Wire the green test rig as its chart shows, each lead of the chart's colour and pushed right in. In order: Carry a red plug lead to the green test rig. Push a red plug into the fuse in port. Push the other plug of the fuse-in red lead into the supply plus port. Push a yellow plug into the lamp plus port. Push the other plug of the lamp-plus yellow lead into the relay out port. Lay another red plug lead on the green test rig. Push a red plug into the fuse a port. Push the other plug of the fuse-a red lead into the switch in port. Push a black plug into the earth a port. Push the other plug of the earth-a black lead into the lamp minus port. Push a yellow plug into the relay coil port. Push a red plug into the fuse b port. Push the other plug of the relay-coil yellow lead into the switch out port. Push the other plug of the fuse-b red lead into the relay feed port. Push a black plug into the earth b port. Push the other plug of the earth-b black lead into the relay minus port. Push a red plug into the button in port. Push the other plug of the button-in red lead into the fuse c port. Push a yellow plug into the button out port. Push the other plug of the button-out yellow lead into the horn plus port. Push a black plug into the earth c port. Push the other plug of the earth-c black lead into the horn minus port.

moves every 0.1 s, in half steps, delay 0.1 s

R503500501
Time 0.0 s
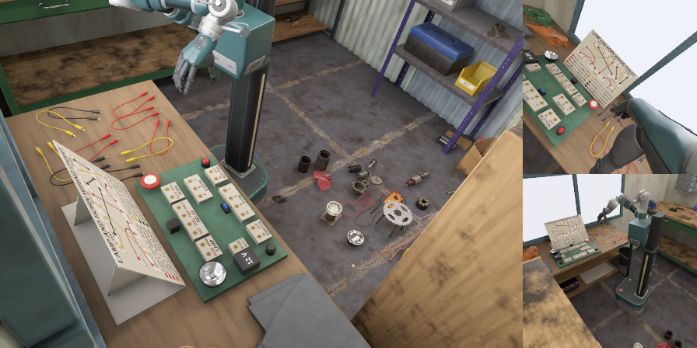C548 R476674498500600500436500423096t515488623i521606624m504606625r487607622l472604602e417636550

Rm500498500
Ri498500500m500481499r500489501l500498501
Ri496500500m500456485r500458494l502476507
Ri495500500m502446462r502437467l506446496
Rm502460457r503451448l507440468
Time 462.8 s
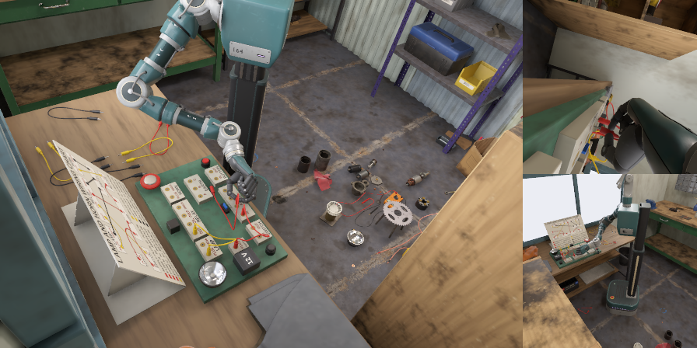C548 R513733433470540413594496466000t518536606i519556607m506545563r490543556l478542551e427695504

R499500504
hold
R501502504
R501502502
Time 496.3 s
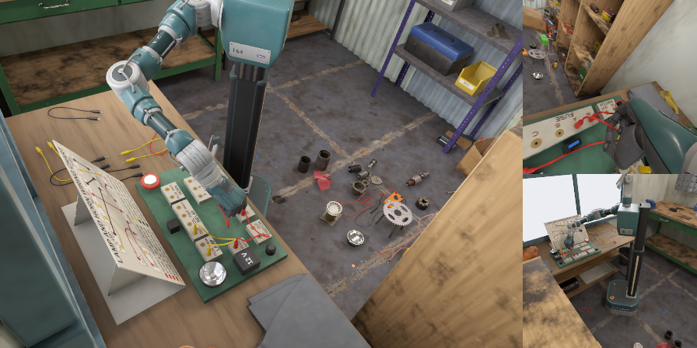C548 R508727422502600505594500466000t517542607i520551608m506543568r490540560l479539554e428671485

R498490507499508503500m500500497l500501498
R496488508499508503500m500500497r500501498
R496488508498508501500r500501498l500501499
R496488506496508501500m500501498l500501499
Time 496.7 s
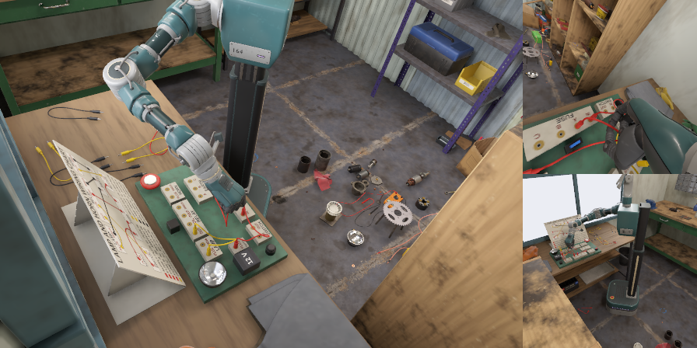C548 R507725423501600504592501461000t517542607i520551608m506544565r490541557l479540552e426670486

R496488506496506501500r499501499l500501499
R498490507498506501500m500501499r499502499l500501499
R498490507498508501500
R496490508498508501500
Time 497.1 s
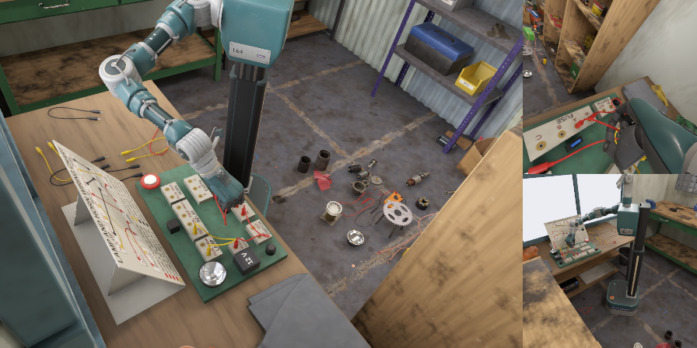C548 R505723424501600502589500455000t517542607i520551608m506545563r490543556l478542551e423669488

R496490508498506501500
R496492508498506501500
R498490507498508501500
R498492505498508501500
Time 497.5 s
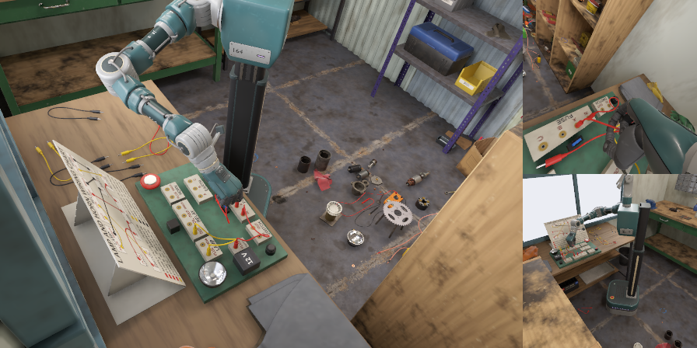C548 R504722425501600501588500452000t517542607i520551608m506545563r490543556l478542551e421668489

R498492505500508500500
R496492506501510502500e492488503
R494490506500510500500
R494490506500508500500
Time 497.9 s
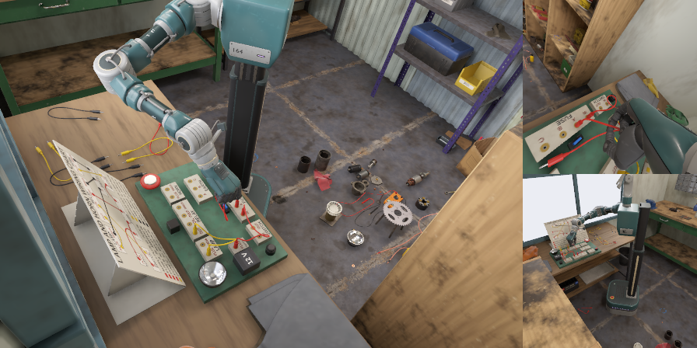C548 R503720426500600500584500446000t517542607i520551608m506545563r490543556l478542551e419667490

R494490508500508500500
R498490507500510500500
R496490508500510500500
R496490506500508500500
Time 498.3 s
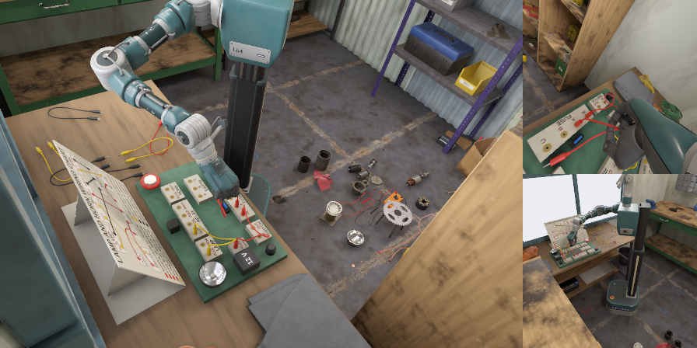C548 R502718427501600500580500441000t517542607i520551608m506545563r490543556l478542551e417665491

R494490508500508500500
R496492508501510502500
R497492510501510502500
R496492508500508500500
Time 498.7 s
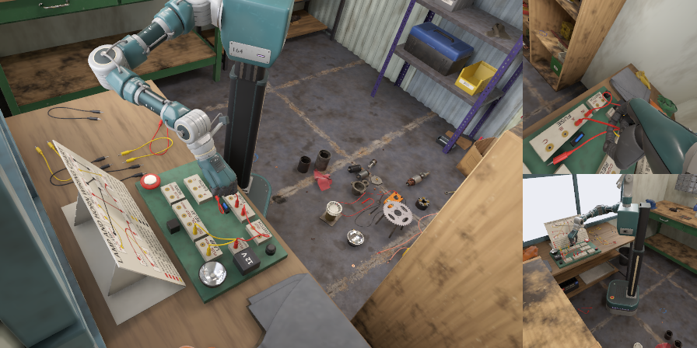C548 R501716429500600501576500435000t517542607i520551608m506545563r490543556l478542551e416665492

R497492510500508500500
R496492508500508500500
R496492508500510500500
R494492508500510500500
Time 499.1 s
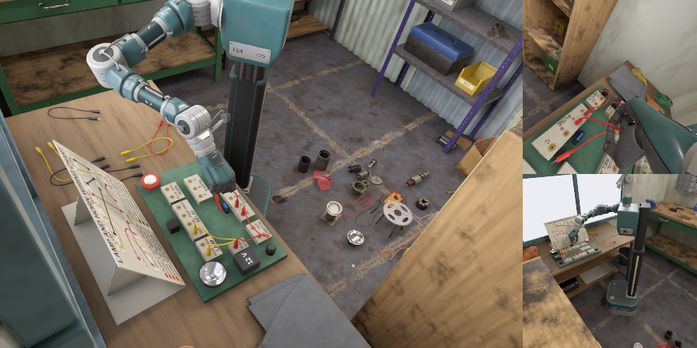C548 R499715430501600501572500431000t517542607i520551608m506545563r490543556l478542551e414664493

R494492508500508500500
R494490508500508500500
R494490508500508500500
R494490508500510500500
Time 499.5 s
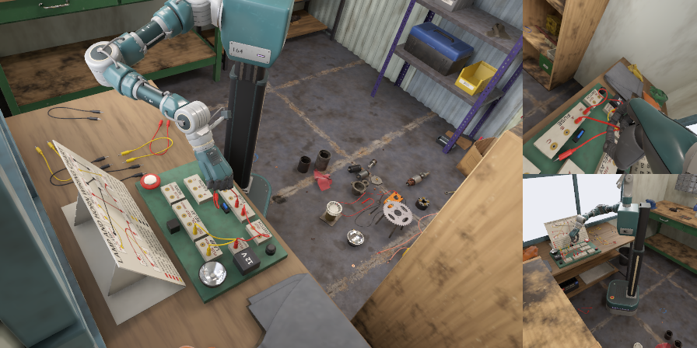C548 R498714431501600501568500427000t517542607i520551608m506545563r490543556l478542551e413664495

R494492508500510500500
R495492510500510500500
R494492508498508501500
R494492508500508500500
